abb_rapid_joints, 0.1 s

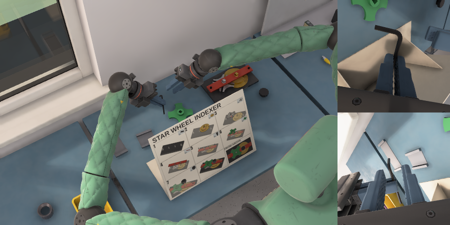R joints 87 42 -92 115 -102 44 104, 750 21 222, 29 62 -73, -35 -64 -69, 25. L joints 51 35 -43 102 -78 93 32, 729 83 198, -31 -64 -71, -29 -64 71, 5. Torso joints 731. Base. Camera -133 554 1647, 47 -27 -84, -52 -85 -1
T_ROB_R: MoveAbsJ [87.2,41.8,-92.3,114.8,-102.0,44.1,104.0], vmax, fine, tool0;
T_ROB_R: g_MoveTo 24.6;
T_ROB_L: MoveAbsJ [50.8,34.9,-43.2,101.7,-78.2,93.2,32.4], vmax, fine, tool0;
T_ROB_L: g_MoveTo 4.5;
Set_torso [731.4];
Set_base [0.0,0.0,0.0];

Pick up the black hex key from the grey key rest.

T_ROB_R: MoveAbsJ [86.6,41.5,-91.9,114.9,-103.0,42.5,102.1], vmax, fine, tool0;
T_ROB_L: MoveAbsJ [50.7,35.0,-43.2,101.7,-78.2,93.1,32.5], vmax, fine, tool0;
T_ROB_L: g_MoveTo 0.0;
Set_base [0.1,0.0,0.0];
